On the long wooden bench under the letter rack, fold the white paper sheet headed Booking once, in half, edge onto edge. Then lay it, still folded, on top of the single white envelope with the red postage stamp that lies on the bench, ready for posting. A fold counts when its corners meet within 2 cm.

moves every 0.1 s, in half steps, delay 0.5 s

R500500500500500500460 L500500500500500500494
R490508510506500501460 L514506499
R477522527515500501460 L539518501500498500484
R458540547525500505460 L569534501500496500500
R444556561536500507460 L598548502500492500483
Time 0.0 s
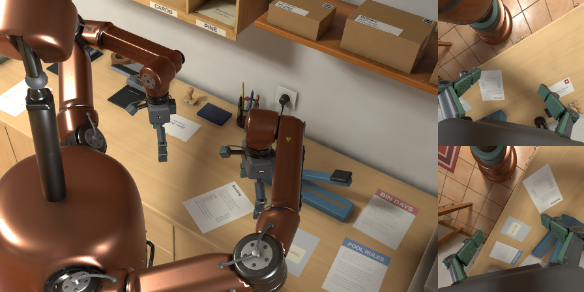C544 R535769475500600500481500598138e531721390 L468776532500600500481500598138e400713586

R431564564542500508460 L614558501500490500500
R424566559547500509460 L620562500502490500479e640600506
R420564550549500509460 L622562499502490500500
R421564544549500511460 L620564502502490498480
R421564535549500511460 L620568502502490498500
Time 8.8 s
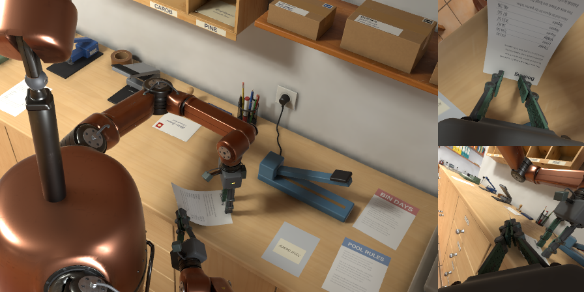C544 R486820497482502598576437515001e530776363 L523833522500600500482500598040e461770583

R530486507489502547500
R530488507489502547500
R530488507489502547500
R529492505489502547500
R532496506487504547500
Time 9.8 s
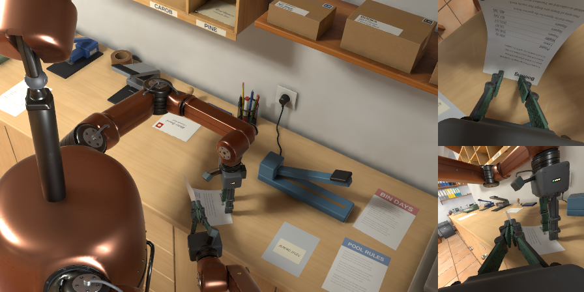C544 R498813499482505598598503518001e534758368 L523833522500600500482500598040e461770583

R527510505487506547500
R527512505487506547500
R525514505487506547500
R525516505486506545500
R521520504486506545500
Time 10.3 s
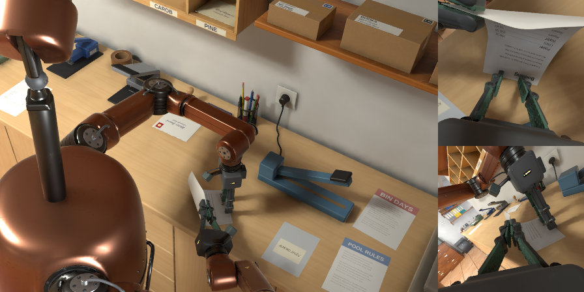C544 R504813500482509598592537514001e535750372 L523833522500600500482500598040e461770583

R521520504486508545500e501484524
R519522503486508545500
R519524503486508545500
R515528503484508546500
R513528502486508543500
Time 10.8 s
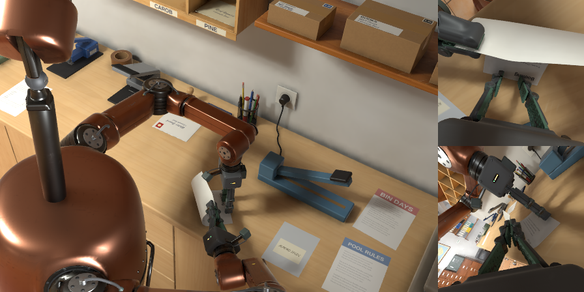C544 R510816502482512598574567506001e535746377 L523833521500600500482500598040e461770583

R508520500489506530500
hold
R502502500
hold
hold
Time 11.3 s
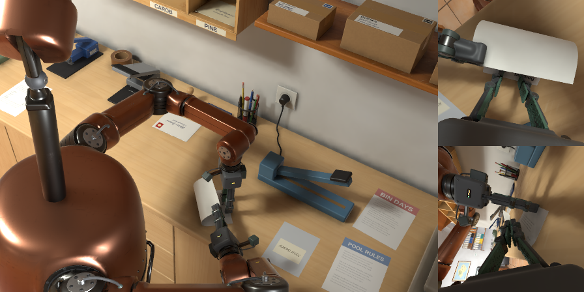C544 R514820502483516597548588494001e535744382 L523833522500600500482500598040e461770583

R502510502495502515500
R504522501491504530500
R504530501487508541500
R502532500486510543500
R500530500487510539500
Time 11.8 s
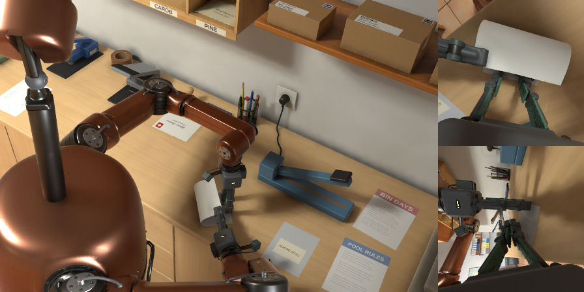C544 R515823502483518597535593489001e535744383 L523833522500600500482500598040e461770583

R500524500490508532500 L498502500
R500516500494504520500 L500488500
L504468501
L513436502
L517410503
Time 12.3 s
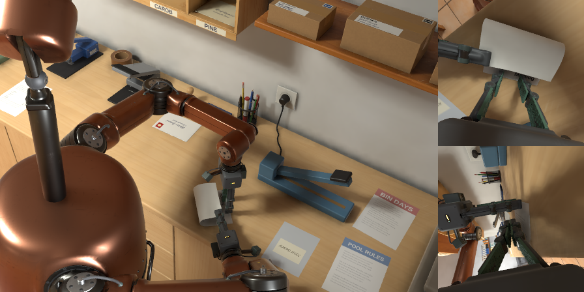C544 R516828503483521596513597481001e535745386 L523833522500600500482500598040e461770583

L511394502
L492394500500500500509
L451422499
L410460499500500500516
L386498499
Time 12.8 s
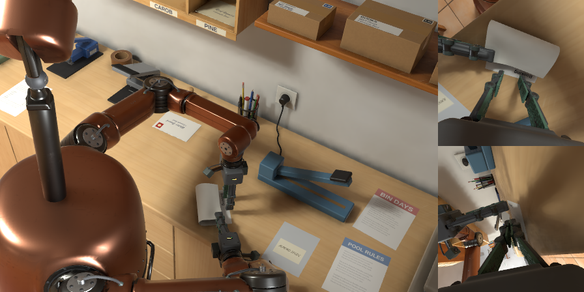C544 R516830503482522596501597478001e535746388 L524826522500600500482500598040e462768583

R498498500 L384518498
L416520498
hold
hold
hold
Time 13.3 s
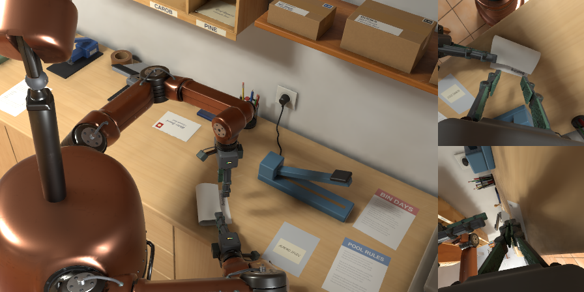C544 R516831503482522596501597478001e535746388 L516810522501600500482500598057e460759585

hold
hold
hold
L480524502500508500500
L462548505500514500500
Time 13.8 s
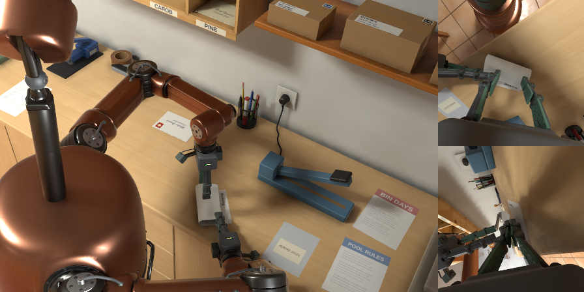C544 R516830503482522596501597477001e535746388 L503813522501600500482500598057e450757590

L460566505
L474566503
L490558500
L498548498500502500500
L498536498
L498524500
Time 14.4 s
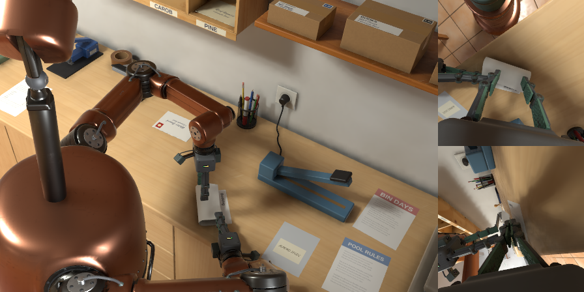C544 R516830503482522596501597478001e535746388 L501816522500600500486500599057e448758590

hold
L502500500
L504472501
L511444502
L531420504
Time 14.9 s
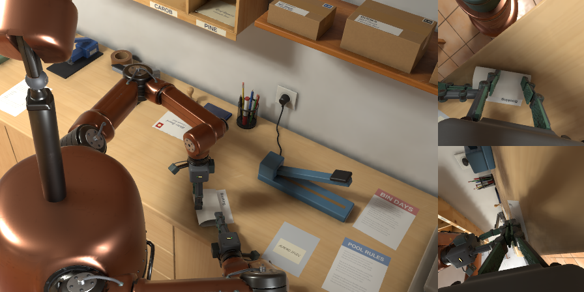C544 R516830503482522596501597477001e535746388 L498828522500600500489500599057e444763591

L550416505500492500506
L545436504500456502500
L525466501500414502512
L506490499500384500500
L500498498500372500507
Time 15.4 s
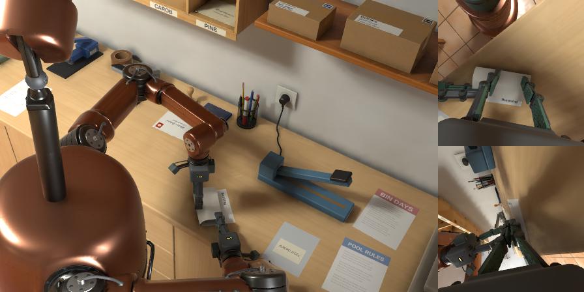C544 R516830503482522596501597478001e535746388 L498826523500600500489500599057e445762591

L500500500500368500500
L500500500500366500508
L500500500500366500500
L502500498500374500500
R500500498500500498500 L522510488501410504500
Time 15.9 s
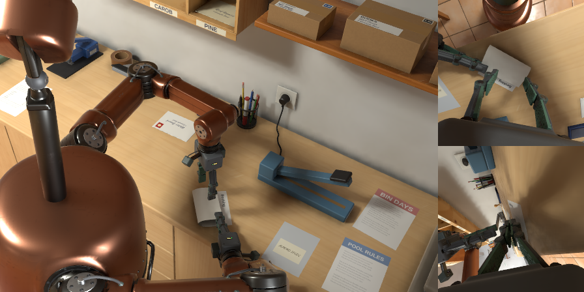C544 R516830503482522596501597478001e535746388 L505814523500600500452500588069e450759589

R499500496501498494500 L541522480500452512500
L539536480499482518500
R502500498 L520544488498496521500
L505534495499500515500
hold
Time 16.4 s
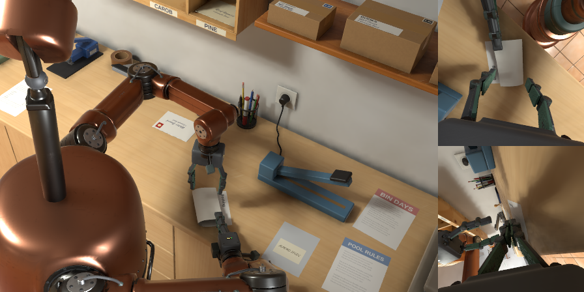C544 R516830503482522596501597477001e535746388 L505814523500600500401500510081e450759589

hold
hold
hold
L498500500
L500510498499498504500
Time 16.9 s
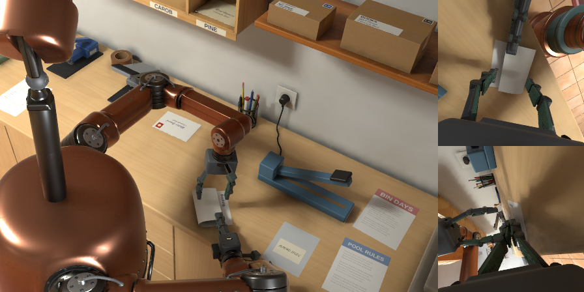C544 R516830502482522596504597478001e535746387 L511821520488599498401488489081e459766584

R500500500502500498500 L502530491498496513500
L506544489499496516497e529518480
R500500500 L509546492499498516500e525516483
R500498498500500498500 L507534497498500513495
R498498498 L504524499498500511500
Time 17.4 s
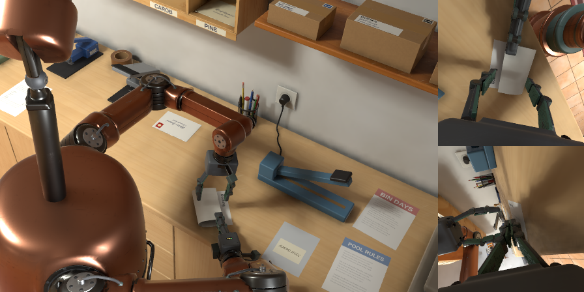C544 R516830502482523596504597478001e535746388 L511822520487599498401487489081e460766584

R502498500 L502514500
R509500502 L502508500501500504500
R517500503 L500504500500500502500
R521500502
R523500502
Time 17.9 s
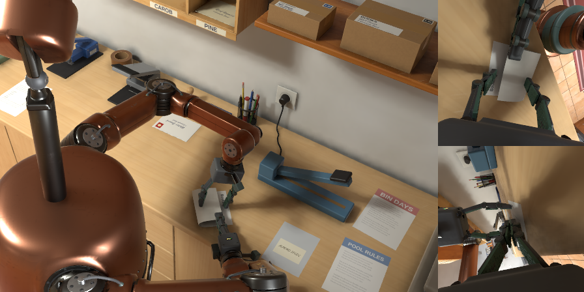C544 R516830502483522596506597478001e535746387 L512830519477597497404477487076e464769581

R521500502
R517500503500500498500 L498504500501500496500
R513500502500498492500e500494508 L496504499501500484500
R511498502502498489500e500494508 L498506500503500471514
R511498502 L500506500505500462500
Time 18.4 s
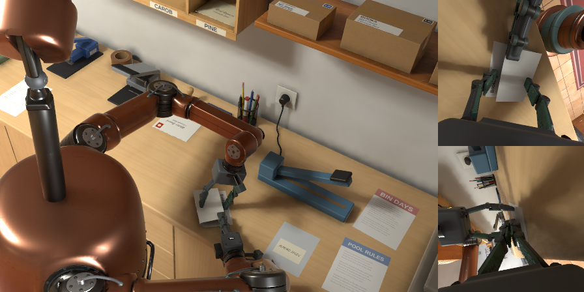C544 R519830503482522596506597478001e535745388 L513831519475597497404475487075e465770580

R511498502 L506506501506500458524
L508510500507500460500
R504500499 L508510500504500467512
R502500500 L506508501501500475500
R502500500 L504506501501500485500
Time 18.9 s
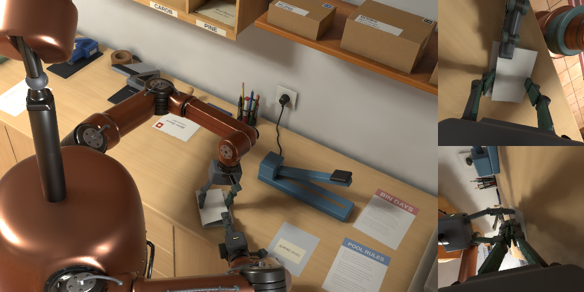C544 R522831503482523596510597479001e535744390 L512831519485599498402485487080e462770582

L502502500500500492500
hold
L500504500
hold
hold
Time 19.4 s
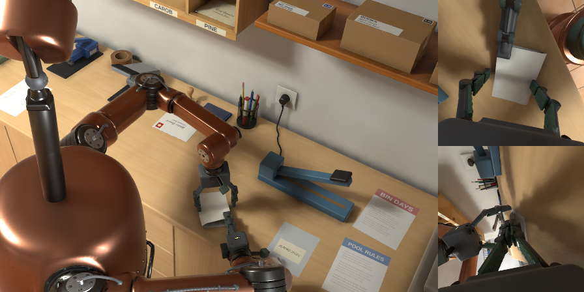C544 R523830503483522596511597479001e535744390 L514833519510600501401510487104e454768587

R500498500500500500512
hold
hold
R500500500
hold
hold
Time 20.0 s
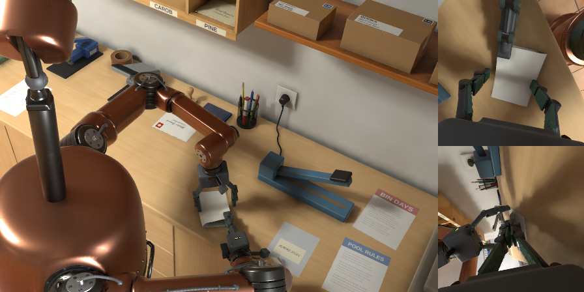C544 R523831503483522596511597479001e535744390 L514833519511599501402512487104e453768587

R502498487
R506494468
R507490452500500498503
R508488444501498494500
R505480438 L488504500
R511466429501498496500e496464434 L463504499
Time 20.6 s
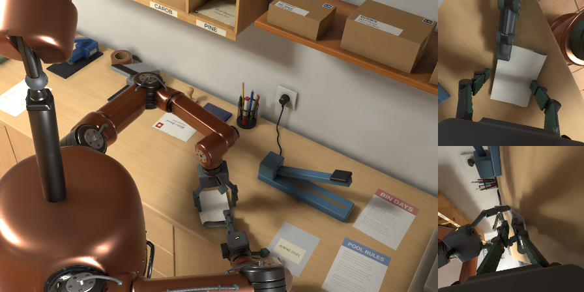C544 R523830503483522596511597479014e535744390 L514833519511599501402511487104e453768587

R515454416e491454418 L435504500
R516450403e485456401 L408502499
R516454393e480456394 L396500497
R520460390e473466389 L392502498
R521466394e471470402 L400500499
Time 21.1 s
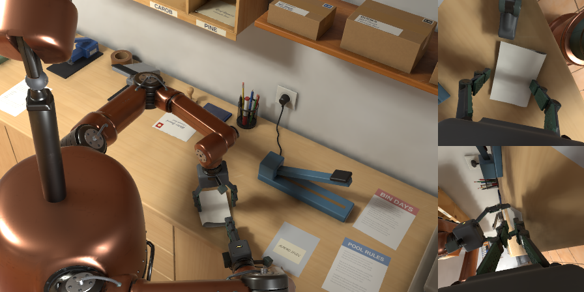C544 R525828493483523596513597479017e535741383 L513833519511599501402512487103e453768587

R518472403e471468420 L416500500
R515482420e477478443 L441496499
R513488439e483482463 L469486500
R511490459 L490460500
L498432498
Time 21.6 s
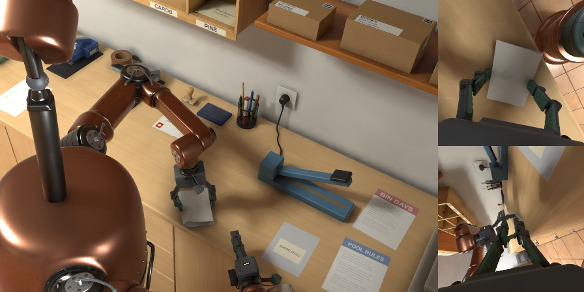C544 R529818472483523596514597479017e532732363 L494834519513599501402513487102e442764592

L498426498
R500500498 L498450500
hold
hold
hold
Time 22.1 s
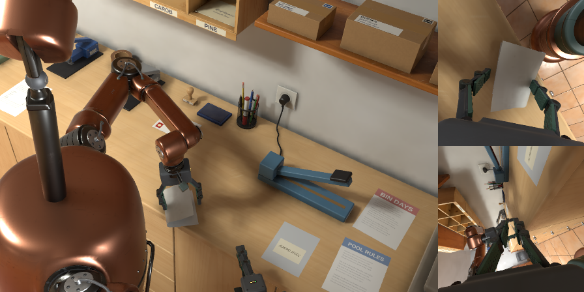C544 R531815457483523596514597480017e527727350 L485830519512599501402512487104e434758594

hold
hold
hold
hold
L490468502500496508486
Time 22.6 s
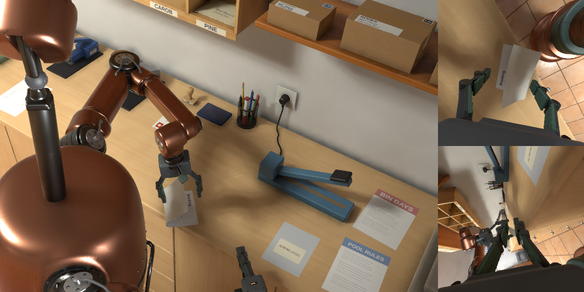C544 R531815457482523596514597480017e527726349 L484822519512599501402512487103e434753594

L480442504497494517466
L468430504498494521500
L462444503497504519470
L470464502500542512500
L482484501501584506484
L494494501500616502500
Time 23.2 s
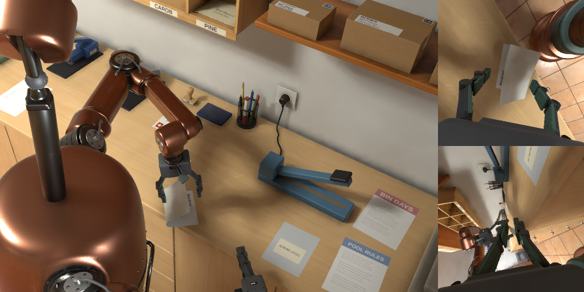C544 R532815457483523596514597480017e527726349 L484821519511599501402511486102e435753594

L498500500500630502496
L500500500500632500500
L500500500500634500496e500502500
L500500500500634500500
L496504499500628500500
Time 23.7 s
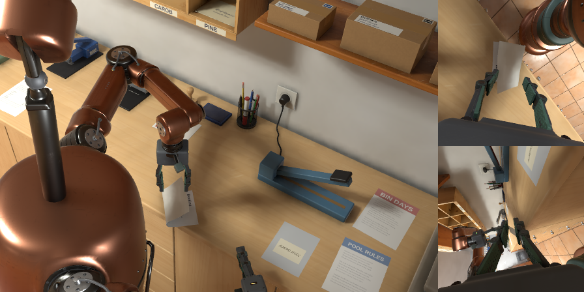C544 R531815457483523596514597480017e527726349 L478810520500600500400500504064e434747594

L475528499500590500500
L455554500500548500500
L455574500
L469582500
L487576498
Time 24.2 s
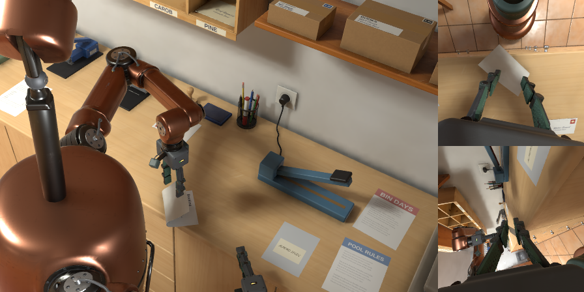C544 R531815457483523596514597480017e527726349 L478810520500600500446500584056e433748594

L498566498
L500552498
L498538500
L498528500
L500520500
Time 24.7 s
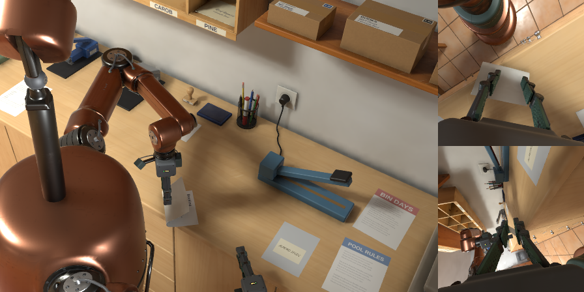C544 R531815457483523596514597480017e527726349 L472821520500600500484500599056e429751595

hold
hold
L500496500
L498480500
L496452499
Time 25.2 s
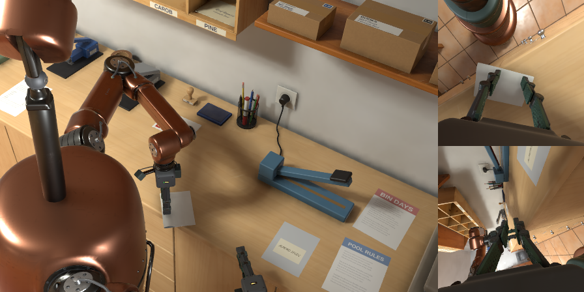C544 R532815457483523596514597480017e527726349 L471832520500600500483500599056e428758595

L491428498
L493440497
L496466499
hold
hold
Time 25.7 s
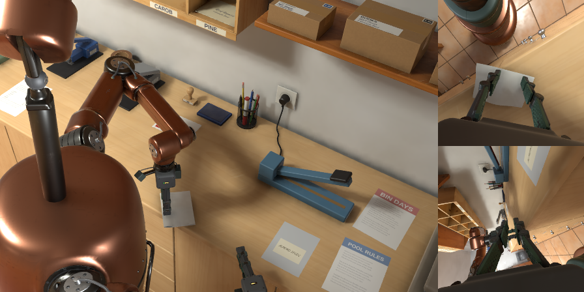C544 R532815457482523596514597480017e527726350 L471832520500600500483500599056e428758595

hold
hold
hold
hold
hold
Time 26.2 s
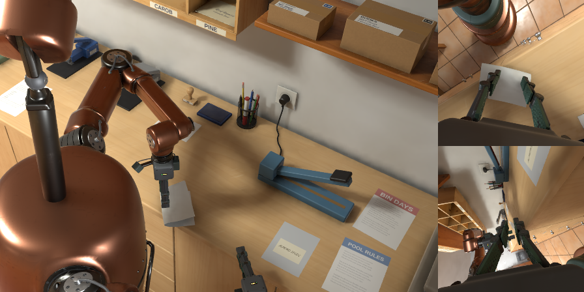C544 R532815457483523596514597480017e527726349 L470822519500600500483500599056e428752595

hold
hold
hold
hold
L516486511500504500495
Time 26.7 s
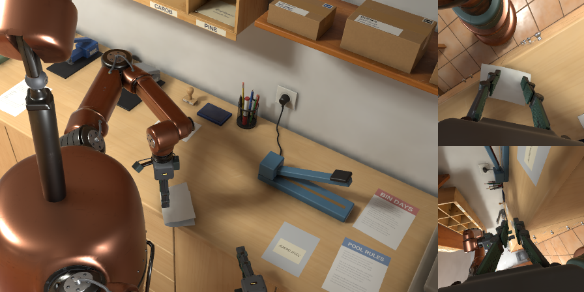C544 R532815457483523596514597480017e527726349 L470822519500600500483500599056e428752595

L533478522500506500500
L546494528
L544524526
L532550516
L518558509
L507552503
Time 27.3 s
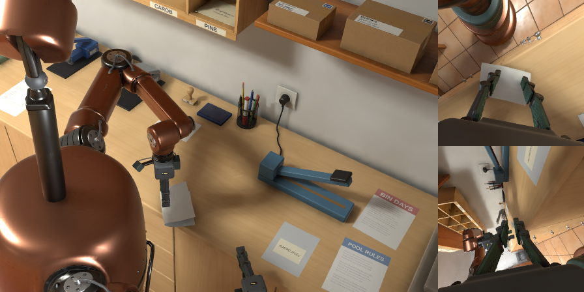C544 R531815457483523596514597480017e527726349 L472821520500600500484500599054e428752595

L502540502
L500526500
L500516498
hold
hold
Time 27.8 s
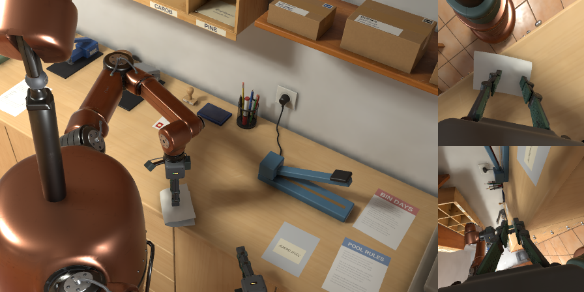C544 R532815457483523596514597480017e527726349 L479828524500600500486500599051e429755595

L500500500
hold
hold
L500492500
L500484500
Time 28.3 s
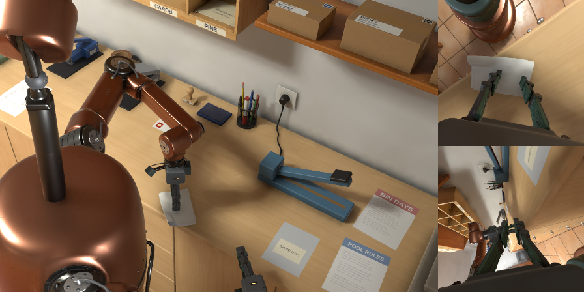C544 R532815457483523596514597480017e527726349 L479832524500600500486500599051e429758595

L498466498
L493450495e502464500
L479430488
L468422482
L471440485
L482468491
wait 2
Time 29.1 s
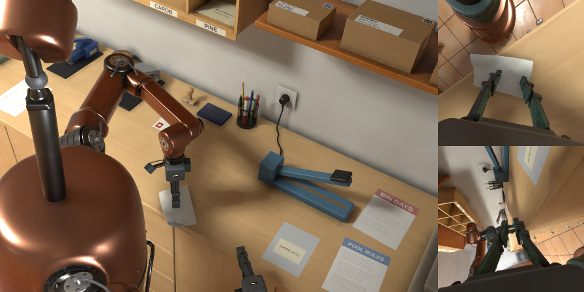C544 R532815457482523596514597480017e527726349 L479828524500600500486500599051e429755595

hold
hold
hold
hold
hold
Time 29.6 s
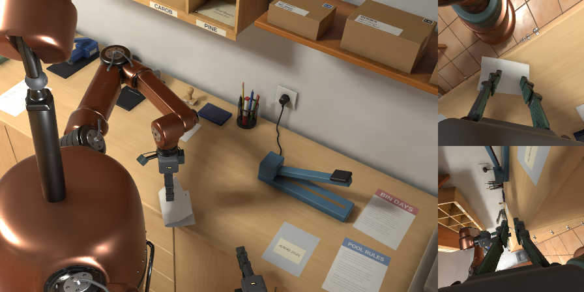C544 R531815457483523596514597480017e527726349 L474817522500600500486500599051e428748595

hold
hold
hold
hold
hold
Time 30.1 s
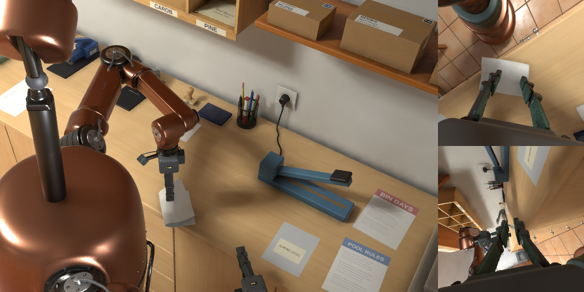C544 R532815457483523596514597480017e527726349 L474817522500600500486500599051e428748595

R500498500
R500492500e498494500 Le500500498
R500486500e498490498
R500480500e496480501 L500500500e500494498
R498476498e496476501 Le500492498
R498470498e494470503 Le498488498
R500464500e494464503 Le498486498
R500460500e494460503 L498502498e500486498
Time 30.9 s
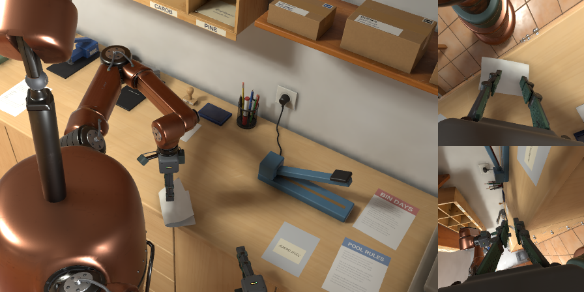C544 R532815457482523596514597480017e527726349 L474817522500600500486500599051e428748595

R500454500e492456501 Le497488496
R500450500e492452501 Le497484496
R498448500e492450501 Le497482496
R498448500e492450501 Le497482496
R500452500e494452501 Le497484496
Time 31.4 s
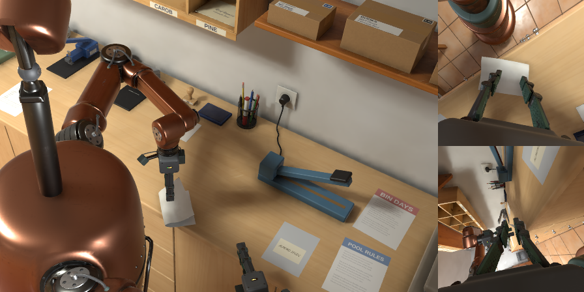C544 R531809457483522596514597480017e526721350 L474817522500600500486500599051e428746595

R500452500e494454501 Le497482494
R500450500e494452503 Le497482494
R500452500e496454503 Le495482495
R500450500e496452503 Le495480495
R500450498e496450503 Le495478495
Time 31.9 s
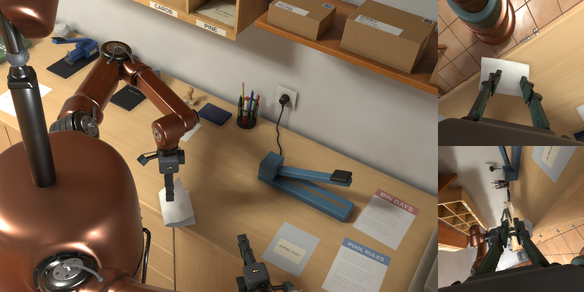C544 R531799457483523596514597480017e524710350 L474818522500600500486500599051e427743594

R500448498e496448503 L500498500e497478494
R500452498e496452501 Le497480494
R500454500e496454501 Le497480494
R500458500e498458502 Le497480494
R500462500e500462502 Le497480494
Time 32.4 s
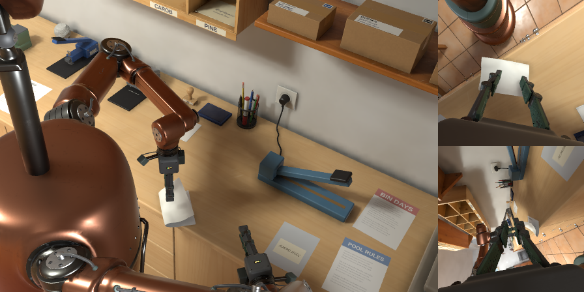C544 R532788457482523596514597480017e523700350 L474818522500600500486500599051e426739593

R500468500e501466504 L500498500e497480493
R498472500e500472502 Le497484494
R498480500e500478502 Le497488496
R500486500
hold
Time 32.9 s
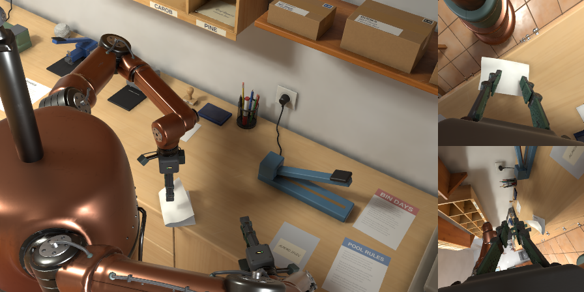C544 R532778457483523596514597480017e522690351 L474818522500600500486500599051e426735592

hold
hold
L464488482500496500500
L433480468500484500500
L435482468500448500500
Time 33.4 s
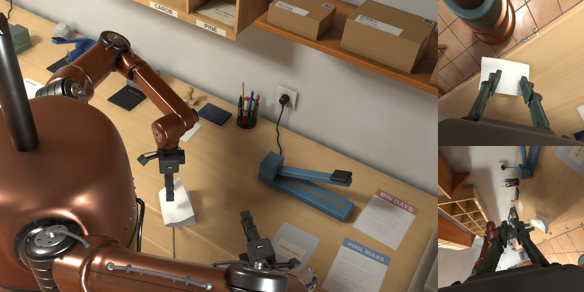C544 R531773457482523596514597480017e522684351 L474817522500600500486500599051e425732591

L462488481500408500500
L487496494500380500500
R500500500 L498500498500370500500
L500500500500368500500
L498500498500366500500
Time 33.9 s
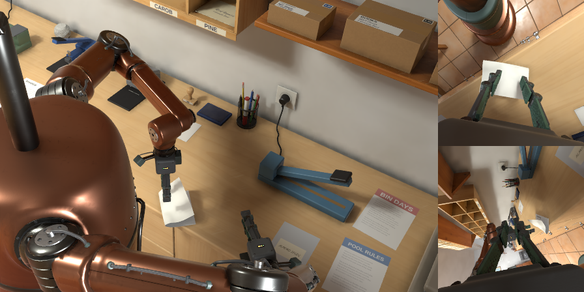C544 R532773457482523596514597480017e522684351 L470816520500600500483500599051e424732591

L500500498500366500500
L500506500500374500494
L500532500499410496500
L500560502500452492500
L508570500502482491500
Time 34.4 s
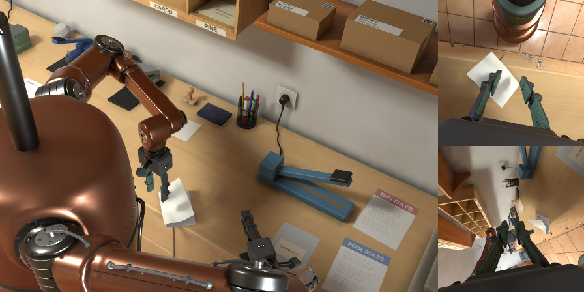C544 R532772457483523596514597480017e522684351 L465815517500600500418500557051e420736591

L517564503
L521550502
L517542503
L511532502
L504526501
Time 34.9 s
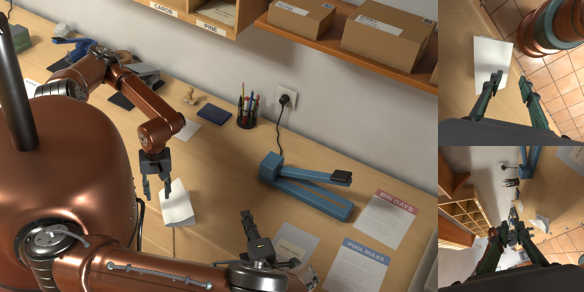C544 R532772457483523596514597480017e522684351 L465819517502600500401502483045e415744588

L502516502
L500510502
L500504500
hold
hold
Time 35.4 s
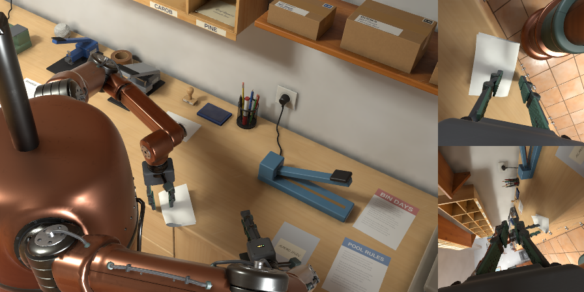C544 R532772457483523596514597480017e522684351 L468831518504600501402504481045e414750586

L500502500500500500492
L500502500500500500484
L502502500500500498500e491504498
L502502500499500496484
hold
L498502500501500496500
